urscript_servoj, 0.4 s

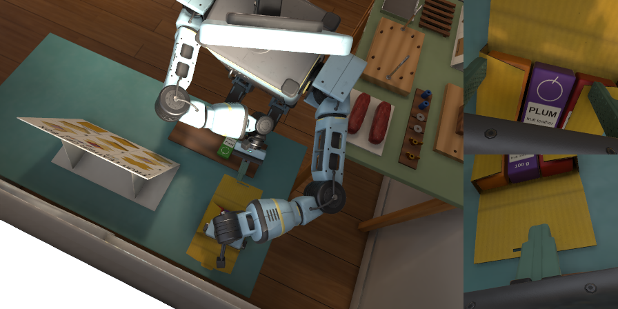R joints 114 -16 -112 109 -152 101 120, 391 148 42, 81 17 -57, 20 -98 -1, 0. L joints 102 31 -69 79 -110 98 53, 603 218 41, 1 3 -100, 17 -98 -3, 110. Torso joints 354. Base. Camera 730 221 1069, -36 -13 -93, -54 84 9
servoj([1.9870, -0.2737, -1.9601, 1.9051, -2.6561, 1.7547, 2.0951]) # right
rq_move(255) # right
servoj([1.7845, 0.5464, -1.2111, 1.3759, -1.9133, 1.7071, 0.9310]) # left
rq_move(0) # left
set_torso([0.354])
set_base([0.000, 0.000, 0.0000])

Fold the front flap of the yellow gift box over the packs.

servoj([1.9198, -0.2943, -2.0108, 1.8793, -2.7121, 1.7713, 2.1127]) # right
servoj([1.7765, 0.5482, -1.2142, 1.3712, -1.9176, 1.6953, 0.9251]) # left
set_torso([0.352])
set_base([0.000, 0.000, 0.0001])
